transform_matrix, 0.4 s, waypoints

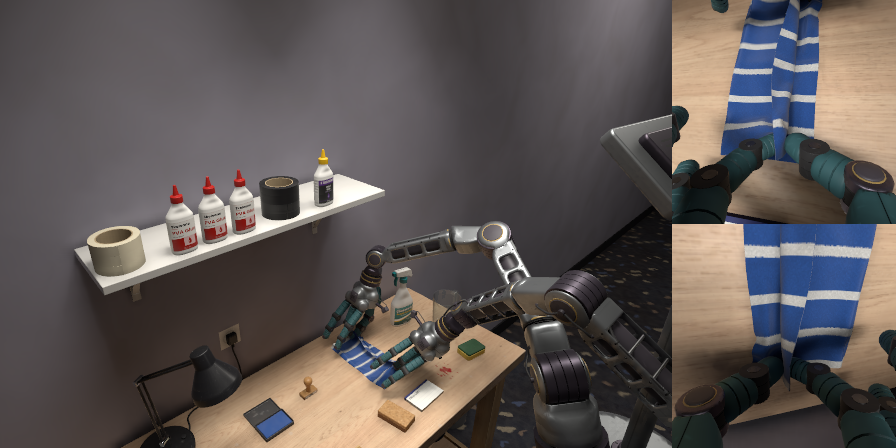R 74 -972 920, 26 -8 -96, 97 0 26, 0, tips 0 -15 233, 37 124 232, 0 12 236, -37 124 233. L 75 -717 924, 28 -52 -81, -96 -8 -27, 0, tips 0 15 233, 37 -125 232, 0 -11 236, -37 -124 232. Camera 1111 103 2103, -60 -68 -42, -75 66 -1
right matrix: 0.017 0.966 0.258 0.074 0.996 0.005 -0.085 -0.972 -0.083 0.258 -0.962 0.920; gripper: 0.000; thumb: 0.000 -0.015 0.233; index: 0.037 0.124 0.232; middle: 0.000 0.012 0.236; ring: -0.037 0.124 0.233
left matrix: -0.076 -0.958 0.277 0.075 -0.849 -0.084 -0.522 -0.717 0.524 -0.274 -0.807 0.924; gripper: 0.000; thumb: 0.000 0.015 0.233; index: 0.037 -0.125 0.232; middle: 0.000 -0.011 0.236; ring: -0.037 -0.124 0.232

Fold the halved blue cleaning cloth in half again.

right matrix: 0.018 0.966 0.258 0.075 0.996 0.005 -0.086 -0.972 -0.084 0.259 -0.962 0.920; thumb: 0.000 -0.009 0.230; index: 0.037 0.133 0.228; middle: 0.000 0.002 0.231; ring: -0.037 0.133 0.228
left matrix: -0.074 -0.962 0.263 0.075 -0.848 -0.078 -0.525 -0.717 0.526 -0.262 -0.809 0.926; thumb: 0.000 0.010 0.230; index: 0.037 -0.133 0.228; middle: 0.000 -0.001 0.230; ring: -0.037 -0.133 0.228
